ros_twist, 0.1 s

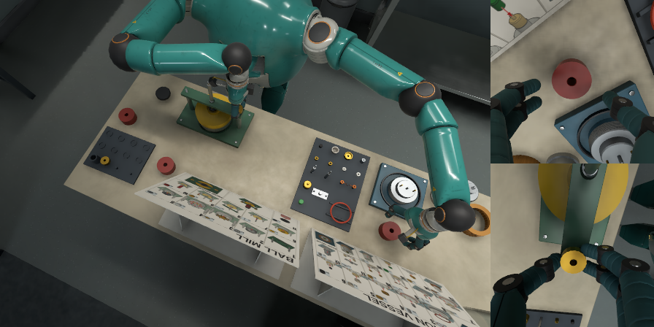R 336 68 144, -1 -2 -100, -98 -20 1, 20, tips 0 -19 146, 12 18 147, -12 18 147. L 479 660 66, 0 0 -100, -59 -81 0, 73, tips 0 45 145, 12 -45 146, -12 -45 146. Base. Camera 756 271 917, -31 -13 -94, -39 92 0

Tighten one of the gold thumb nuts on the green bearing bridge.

right_twist: {linear: {x: 0.000, y: 0.000, z: 0.000}, angular: {x: 0.00, y: 0.00, z: -1.03}}
right_gripper: {position: 0.005}
right_thumb: {thumb_x: 0.000, thumb_y: 0.000, thumb_z: 0.000}
right_index: {index_x: 0.000, index_y: 0.000, index_z: 0.000}
right_middle: {middle_x: 0.000, middle_y: 0.000, middle_z: 0.000}
left_twist: {linear: {x: 0.000, y: 0.000, z: 0.000}, angular: {x: 0.00, y: 0.00, z: 0.00}}
left_gripper: {position: 0.074}
left_thumb: {thumb_x: 0.000, thumb_y: 0.000, thumb_z: 0.000}
left_index: {index_x: 0.000, index_y: 0.000, index_z: 0.000}
left_middle: {middle_x: 0.000, middle_y: 0.000, middle_z: 0.000}
cmd_vel: {linear: {x: 0.000, y: 0.000}, angular: {z: 0.00}}
